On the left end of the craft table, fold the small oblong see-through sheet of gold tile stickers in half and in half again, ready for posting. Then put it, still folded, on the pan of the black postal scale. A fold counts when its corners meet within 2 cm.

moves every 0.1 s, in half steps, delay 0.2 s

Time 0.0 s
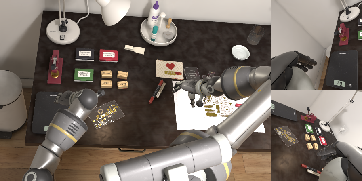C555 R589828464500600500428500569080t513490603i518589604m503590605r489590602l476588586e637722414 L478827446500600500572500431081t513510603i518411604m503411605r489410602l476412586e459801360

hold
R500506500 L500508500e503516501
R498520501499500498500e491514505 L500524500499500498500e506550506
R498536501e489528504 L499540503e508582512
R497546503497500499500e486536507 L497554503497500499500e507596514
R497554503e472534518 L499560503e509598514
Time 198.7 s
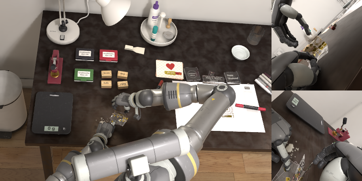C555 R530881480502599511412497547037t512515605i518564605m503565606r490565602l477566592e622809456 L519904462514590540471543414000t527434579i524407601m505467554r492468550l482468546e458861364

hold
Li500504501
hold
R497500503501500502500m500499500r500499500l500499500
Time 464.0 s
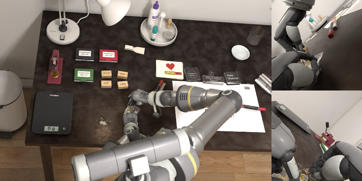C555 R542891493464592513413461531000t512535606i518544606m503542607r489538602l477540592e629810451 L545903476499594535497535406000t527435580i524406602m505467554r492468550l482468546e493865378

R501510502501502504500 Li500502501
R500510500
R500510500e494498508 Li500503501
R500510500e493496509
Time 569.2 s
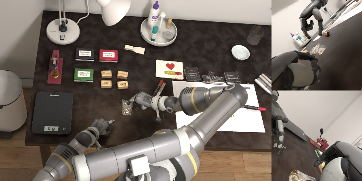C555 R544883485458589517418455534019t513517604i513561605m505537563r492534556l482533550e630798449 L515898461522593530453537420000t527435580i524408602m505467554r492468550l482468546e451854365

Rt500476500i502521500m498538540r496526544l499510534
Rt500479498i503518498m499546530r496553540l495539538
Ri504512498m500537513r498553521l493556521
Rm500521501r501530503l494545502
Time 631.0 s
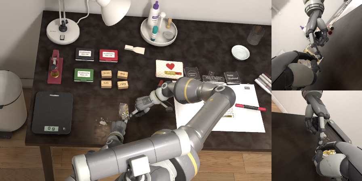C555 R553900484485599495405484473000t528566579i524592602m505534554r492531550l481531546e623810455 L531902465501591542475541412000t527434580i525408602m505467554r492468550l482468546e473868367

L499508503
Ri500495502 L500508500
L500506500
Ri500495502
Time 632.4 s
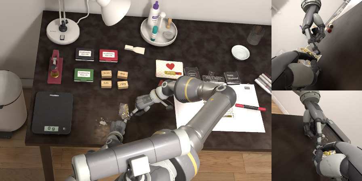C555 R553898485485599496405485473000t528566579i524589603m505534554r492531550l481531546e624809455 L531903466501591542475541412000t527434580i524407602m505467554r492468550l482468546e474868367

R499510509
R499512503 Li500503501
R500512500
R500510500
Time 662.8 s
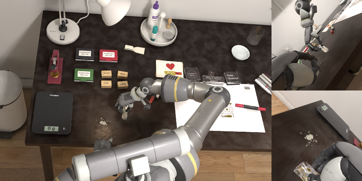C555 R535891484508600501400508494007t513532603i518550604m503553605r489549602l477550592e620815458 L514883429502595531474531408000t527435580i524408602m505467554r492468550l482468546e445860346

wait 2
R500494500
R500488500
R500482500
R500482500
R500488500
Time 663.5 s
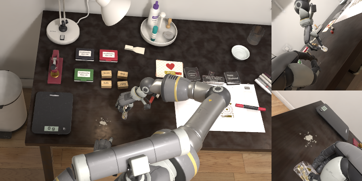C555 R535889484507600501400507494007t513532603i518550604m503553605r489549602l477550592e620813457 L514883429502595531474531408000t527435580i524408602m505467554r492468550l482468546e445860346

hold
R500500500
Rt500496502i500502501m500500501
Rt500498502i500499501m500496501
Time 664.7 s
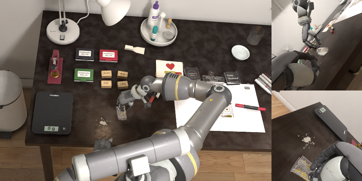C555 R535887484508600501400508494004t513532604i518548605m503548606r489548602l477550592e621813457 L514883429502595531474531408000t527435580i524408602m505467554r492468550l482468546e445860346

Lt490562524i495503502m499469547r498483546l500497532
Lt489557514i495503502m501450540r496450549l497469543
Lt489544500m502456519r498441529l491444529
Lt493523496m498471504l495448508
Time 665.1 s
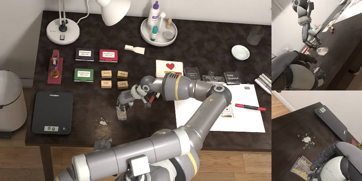C555 R535887484508600501400508494004t513531605i518548605m503548605r489548602l477550592e621813457 L514883429502595531474531408035t521478607i520409604m506452595r491464585l485470569e445860346

Lm498486500r501483498l499472495
Lr500494499l501491496
R501498502 L501500504l501496498
R504474511 L513500536496494495500
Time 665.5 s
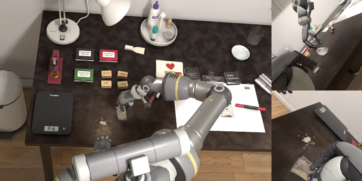C555 R535887484508600501400508494004t513531605i518548605m503548605r489548602l477550592e621813457 L514883429502595531474531408081t513510604i517413605m504412606r489412602l475416588e445860346

R507454521 L525500563492488490500
R505468515 L518500545
hold
hold
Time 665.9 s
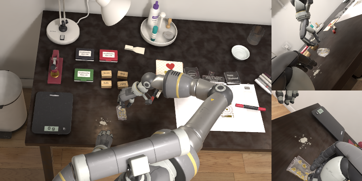C555 R536881487507600501400507494004t513531605i518548605m503548605r489548602l477550592e621810457 L518883438505596528480528406081t512510603i517413605m503411606r489410602l476412586e450861353

L500500500500500500500
hold
hold
R530496519498498507500t500498500i500502500m500501500r500502500l500501500 L518500545495492493500
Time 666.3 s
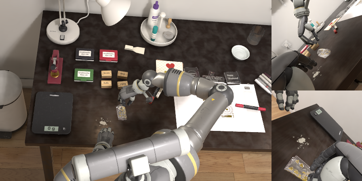C555 R536881486507600501400507494004t513531605i518548605m503548605r489548602l477550592e622810457 L518883438505596528481528406081t512510603i517413605m503411606r489410602l476412586e450861354

R559494541497496516500t500495500i500505500m500505500r500505500l500505500 L534502590488482485500
R572494553498496520500t500492500i500508500m500508500r500508500l500508500 L544502605485480482500e572496585
R570492549500496519500t500490500i500510500m500510500r500508500l500510500 L540502602487480481500e563474588
R568490548500496517500t500489500i500511500m500511500r500509500l500510500 L539502603488480483500e552448594
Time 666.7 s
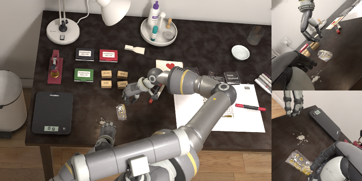C555 R545880492500600499400500492010t513528605i518551605m503551605r489552602l477553592e625803455 L523883450510597523491524403081t512511603i517413605m503411606r489410602l476412586e461861366

R563492548498496518500r500508500l500507500 L541502604488480483500e550430595
R540496528498496511500m500504500 L539502605488480483500e565432587
R512498509 L535504598488480485500e575436573
L520514563494488489500e556462544
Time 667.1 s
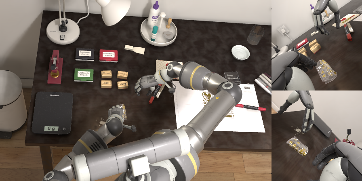C555 R559878503486599498402486490034t513516605i518563605m503563605r489563602l477565592e626801453 L533884476521597514510512401081t512510603i517413605m503411606r489410602l476412586e474848386

L506526528499496496500e528492513
L497522510
hold
hold
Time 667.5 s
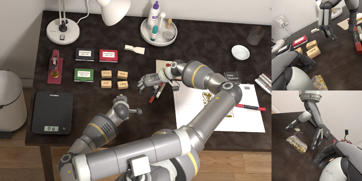C555 R559878503486599498402486489035t513516605i518563605m503563605r489564602l477565592e626801453 L536888485525596512516508402081t512510603i517413605m503411606r489410602l476412586e482844392

hold
R500500500 L499500498
hold
L500510500
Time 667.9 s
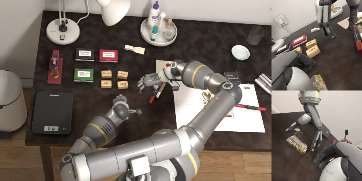C555 R559878503486599498402486489035t513516605i518563605m503563605r489564602l477565592e626801453 L536888485524596512516508402081t512510603i517413605m503411606r489410602l476412586e482844392

L499528503
L499538503
L500532500
L500520500
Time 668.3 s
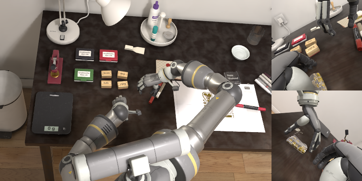C555 R559878503486599498402486489035t513516605i518563605m503563605r489564602l477565592e626801453 L536892485524596512516508402081t512510603i517413605m503411606r489410602l476412586e484846391

hold
hold
L500500500
hold
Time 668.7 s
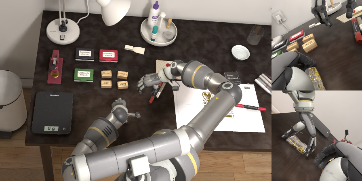C555 R559878503486599498402486489035t513516605i518563605m503563605r489564602l477565592e626801453 L536896485524596512516508402081t512510603i517413605m503411606r489410602l476412586e485847391

Lt500494501i500503500m500503499r500504500l501502501
Li500505500m500505499r500505500l501503502
Lt500495501i500503500
Lt500497501i500497499m500501500r500505500l500503501
Lt500496501r500505500l500504502
Lt500499500i501496498m500502500r500501500l500501500
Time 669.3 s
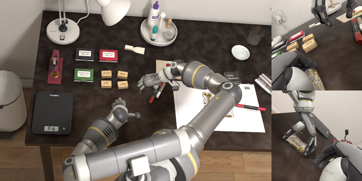C555 R559878503486599498402486489035t513516605i518563605m503563605r489564602l477565592e626801453 L536896485524596512516508402074t512504605i517420607m503415605r489416602l477416588e485847391

Li501496499m500501500r500501500l500499500
Lt501500500m500501500r500502500l499500500
Lt500499500m500501500
hold
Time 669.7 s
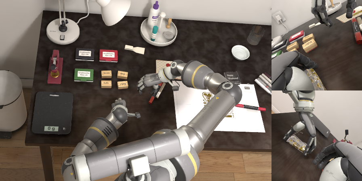C555 R559878503486599498402486489035t513516605i518563605m503563605r489564602l477565592e626801453 L536896485524596512516508402074t513503605i518417606m503416605r489418602l477419589e485847391

Lr500497500l500498499
L500496500t500502500i500499500
L500492500i500502500
L500484500i500502500
L500478500i500500499
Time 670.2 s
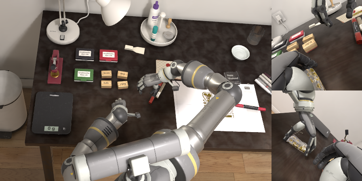C555 R559878503486599498402486489035t513516605i518563605m503563605r489564602l477565592e626801453 L536895485524596512516509402075t513503605i518416606m503417605r489417602l476418589e485847391

L500480500i500500499
L500490500
Li500501500
hold
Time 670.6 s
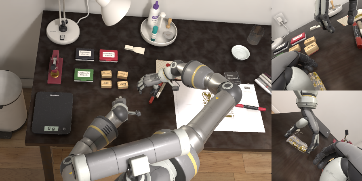C555 R559878503486599498402486489035t513516605i518563605m503563605r489564602l477565592e626801453 L536891485524596512516508402075t513504605i518417605m503417605r489417602l476417588e483845391

hold
L497502499t500504499i500496500m500497500r500496500l500497499
L496504499t500505499i500495500m500495501r500495500l500496498
L497510499m500496500
L499516498i500499500m500498500r500498500l500498499
L500520500
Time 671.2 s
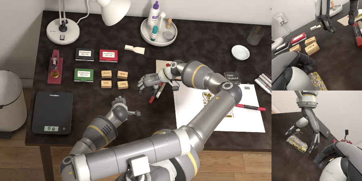C555 R559878503486599498402486489035t513516605i518563605m503563605r489564602l477565592e626801453 L535892485524596512516508402081t513509604i518412605m503413605r489412602l476414587e483846391

L500520500
L500512500
Le497496503
hold
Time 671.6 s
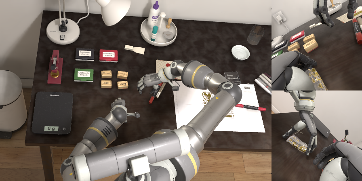C555 R559878503486599498402486489035t513516605i518563605m503563605r489564602l477565592e626801453 L535896485524596512516508402081t513509604i518412605m503412605r489411602l476413586e484847390

Lt500496501i500502501m500502500r500501500l500501501
Lt500493501i500505501m500505500r500505500l500504502
Lr500504500
Lt500495500i500504500m500505500r500504500
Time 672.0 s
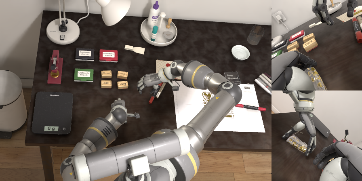C555 R559878503486599498402486489035t513516605i518563605m503563605r489564602l477565592e626801453 L535896485524596512516508402081t513507604i518414605m503413605r489412602l476414587e484847391

Li500503500m500505500r500504500
Li500503500r500504500
Lt500498500i499500500m500501500r500506500l501502501
Lt500497500i499500500r500506500l501505502
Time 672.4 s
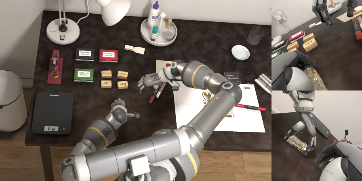C555 R559878503486599498402486489035t513516605i518563605m503563605r489564602l477565592e626801453 L535896485524596512516508402068t513500605i518420606m503420605r489419602l476417588e484847391

Lm500501500l501506503
Li500501500
Lr500502500l500503501
Lt500498500i501502500
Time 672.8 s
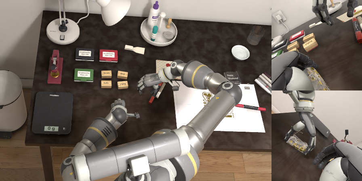C555 R559878503486599498402486489035t513516605i518563605m503563605r489564602l477565592e626801453 L535896485524596512516508402065t513498605i517420606m503421605r489424602l477422591e484847391

Lm500501500
Li500501500r500501500l500501500
hold
Lm500501500r500502500
L500498500
L500492500t499500500
L500484500
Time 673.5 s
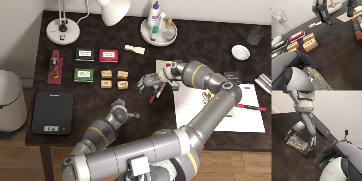C555 R559878503486599498402486489035t513516605i518563605m503563605r489564602l477565592e626801453 L535896485524596512516508402063t513497605i518422606m503422605r489427602l477425591e484847391

L500476500
L500480500
L500490500
hold
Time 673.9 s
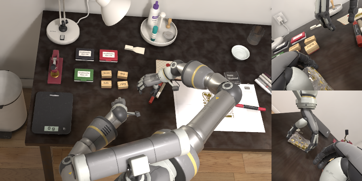C555 R559878503486599498402486489035t513516605i518563605m503563605r489564602l477565592e626801453 L535892485524596512516509402063t512497605i518422606m503422605r489427602l477425591e483845391

hold
hold
L500488500
L498474501
L487466500
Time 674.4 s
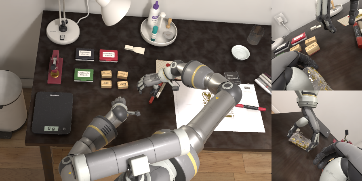C555 R559878503486599498402486489035t513516605i518563605m503563605r489564602l477565592e626801453 L535891485524596512516508402063t512497605i518422606m503422605r489427602l477425591e482845391

L473464501
L453468500e460480495
L437474501e445468494
L418478501e437464490
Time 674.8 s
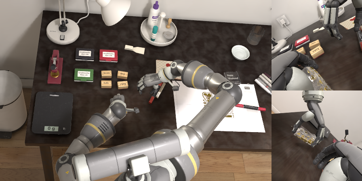C555 R559878503486599498402486489035t513516605i518563605m503563605r489564602l477565592e626801453 L529883485524596512516508402063t512497605i518422606m503422605r489427602l477425591e476842391

L405484502e438474482
L396490501e443484476
L394494501e446488474
L394498501e453488474
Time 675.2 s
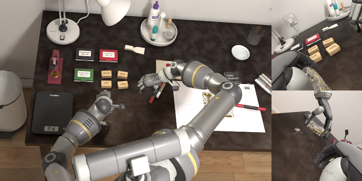C555 R559878503486599498402486489035t513516605i518563605m503563605r489564602l477565592e626801453 L509879485524596512516509402063t512497605i518422606m503422605r489427602l477425591e463836387

L394500501e460488476
L393502502
L394504501
L399508502
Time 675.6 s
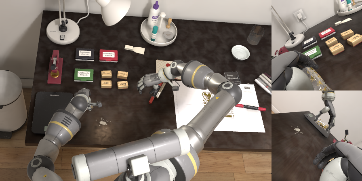C555 R559878503486599498402486489035t513516605i518563605m503563605r489564602l477565592e626801453 L488879485524596512516508402063t512497605i518422606m503422605r489427602l477425591e454833382

L407510501
L418514501
L430518501
L449520501
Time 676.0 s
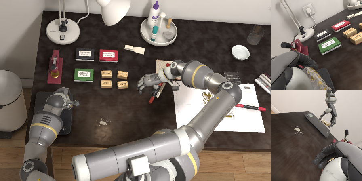C555 R559878502486599498402486489035t513516605i518563605m503563605r489564602l477565592e626801453 L464881486525596512516508402063t512497605i518422606m503422605r489427602l477425591e451833380

L466518501
L483512500
hold
hold
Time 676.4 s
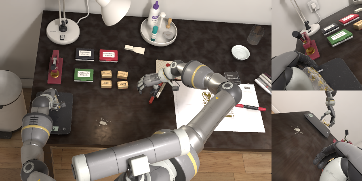C555 R559878503486599498402486489035t513516605i518563605m503563605r489564602l477565592e626801453 L456885486525596512516508402063t512497605i518422606m503422605r489427602l477425591e452834380

hold
L506514500
L510528499
L508526499
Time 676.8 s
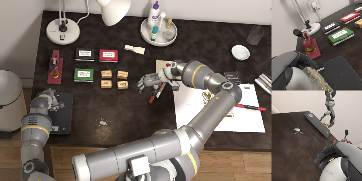C555 R559878503486599498402486489035t513516605i518563605m503563605r489564602l477565592e626801453 L457886486524596512516508402063t512497605i518422606m503422605r489427602l477425591e453835380

L502516499
L500512500
L500508500
L502504499
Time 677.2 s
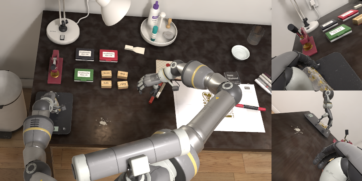C555 R559878502486599498402486489035t513516605i518563605m503563605r489564602l477565592e626801453 L457891486524596512516508402063t512497605i518422606m503422605r489427602l477425591e454837381

hold
L500500500
hold
Lt500501500
Lt500504500i500497500m500498500r500496500l500497499
Lt500509499i500493499m500492500r500488501l499491497
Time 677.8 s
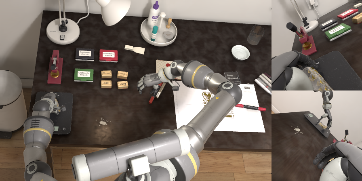C555 R559878503486599498402486489035t513516605i518563605m503563605r489564602l477565592e626801453 L458891486524596512516508402063t512497605i518422606m503422605r489427602l477425591e454837380

Lt501512499i500491499m500489500r500485500l500490496
Lm500491500r500490499l500491496
Lt500505499i500496499r500494499l500495497
hold
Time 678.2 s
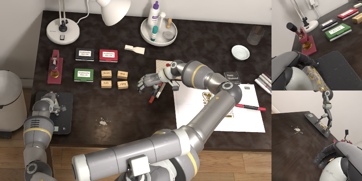C555 R559878503486599498402486489035t513516605i518563605m503563605r489564602l477565592e626801453 L458891486524596512516508402081t513509604i518412605m503412605r489413603l477416588e454837381

Lr500498500
hold
hold
L500498506e501490508
L498494511e505484513
